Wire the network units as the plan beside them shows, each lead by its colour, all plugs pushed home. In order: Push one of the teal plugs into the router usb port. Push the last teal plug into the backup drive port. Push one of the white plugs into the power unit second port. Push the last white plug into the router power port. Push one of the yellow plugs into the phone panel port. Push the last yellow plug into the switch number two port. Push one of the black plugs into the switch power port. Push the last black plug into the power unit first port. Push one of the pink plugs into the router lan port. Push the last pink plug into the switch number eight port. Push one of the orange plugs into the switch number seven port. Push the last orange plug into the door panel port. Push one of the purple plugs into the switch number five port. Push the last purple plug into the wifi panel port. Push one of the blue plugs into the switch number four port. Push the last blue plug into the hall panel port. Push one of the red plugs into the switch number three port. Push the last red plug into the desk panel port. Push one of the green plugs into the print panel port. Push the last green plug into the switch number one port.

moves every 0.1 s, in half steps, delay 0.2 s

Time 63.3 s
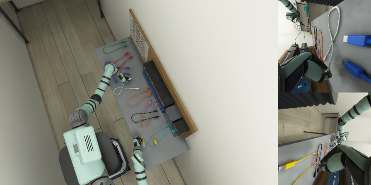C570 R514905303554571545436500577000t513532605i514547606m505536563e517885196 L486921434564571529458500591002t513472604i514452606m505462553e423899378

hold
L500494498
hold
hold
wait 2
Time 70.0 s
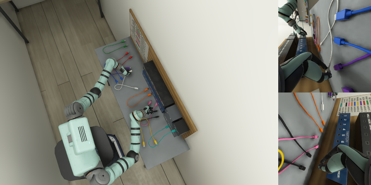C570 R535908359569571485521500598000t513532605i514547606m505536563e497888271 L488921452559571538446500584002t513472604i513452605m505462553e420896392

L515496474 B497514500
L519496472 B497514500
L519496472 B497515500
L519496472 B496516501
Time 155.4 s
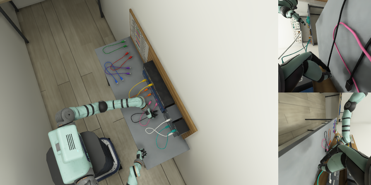C570 R522905278567571524466500594000t513532605i514547605m505536562e481886178 L539913353569571513482500598001t513471605i515452606m506463554e434888364

L448432505498496500500t506476489i500524487
L442436506500496500500t508474488i503526486
L436440507500496500500i504526486
L434442507498494500500
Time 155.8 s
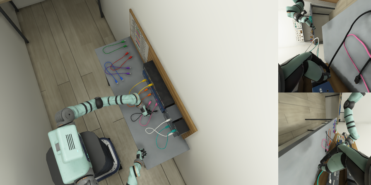C570 R522905278567571524466500594000t513532605i514547605m505536562e481886178 L529898355569571516478500598000t510470604i514453606m506462553e426889373

L433442509498494500500e463498532
L437440511498494500500
L444436508500494500500
L456428506500494502500
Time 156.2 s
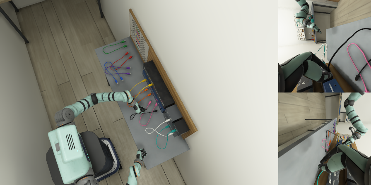C570 R522905278567571524466500594000t513532605i514547605m505536562e481886179 L515886356568571519473500596001t514471604i514453606m506462553e417889380

L467422507498496502500
L481418506498496500500e513452525
L492416501500496500500e522450518
L496418498500496500500t502479491i504519491e526444517
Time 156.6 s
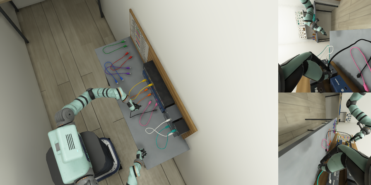C570 R522905278567571524466500594000t513532605i514547605m505536562e481886179 L506870358567571522469500595001t515471605i514453606m506462553e417880388

L498420498500496500500t501487495i502512495e524444518
L498420500500496500500e524442514
L498420502500496500500t500487495e523440510
L498418500500496498500t500487496
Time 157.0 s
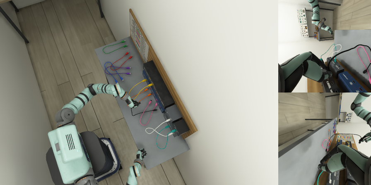C570 R522905278567571524466500594000t513532605i514547605m505536562e481886179 L506853358566571524466500594001t515471604i513452606m506462553e422867391

L496420500500496498500
L496418498500496500500
L498418498500494500500
L498420498t500485495i502514495
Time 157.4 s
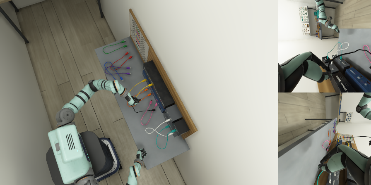C570 R522905278567571524466500594000t513532605i514547605m505536562e481886179 L506836359566571526463500593001t515471604i513452606m506462553e426853393

L498422500500496498500t501482493i503517493e519444492
L498428500500496498500t501480492i504520492e521450488
L498438500500496500500t501478491i504522490
L498464500t502476489i505525488
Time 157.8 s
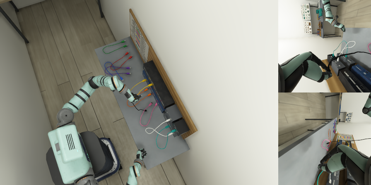C570 R522905278567571524466500594000t513532605i514547605m505536562e481886179 L506819358565571528460500592001t514471604i513452606m506462553e429840392

Lt502474488i505527486
L498496500500500498500t502477490i505524488
Lt501484494i503517493
Lt500488496i502514495
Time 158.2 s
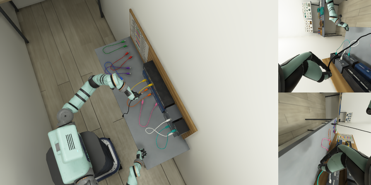C570 R522905278567571524466500594000t513532605i514547605m505536562e481886179 L506813359564571529458500591000t514470604i514452606m506462553e430836391

hold
L496498498
hold
hold
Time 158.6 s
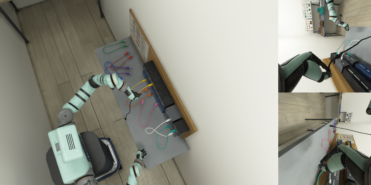C570 R522905278567571524466500594000t513532605i514547605m505536562e481886179 L506813359564571529458500591001t513471604i513452606m506462553e430836391

hold
hold
hold
hold
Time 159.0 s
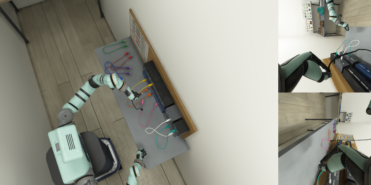C570 R522905278567571524466500594000t513532605i514547605m505536562e481886179 L506813359564571529458500591001t513471604i513452606m506462553e430836391

hold
hold
hold
hold
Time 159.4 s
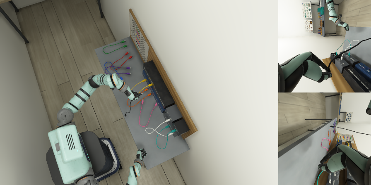C570 R522905278567571524466500594000t513532605i514547605m505536562e481886179 L506813359564571529458500591001t513471604i513452606m506462553e430836391

hold
hold
hold
hold
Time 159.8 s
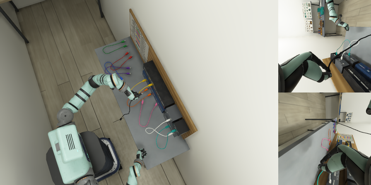C570 R522905278567571524466500594000t513532605i514547605m505536562e481886179 L506813359564571529458500591001t513471604i513452606m506462553e430836391

hold
hold
hold
hold
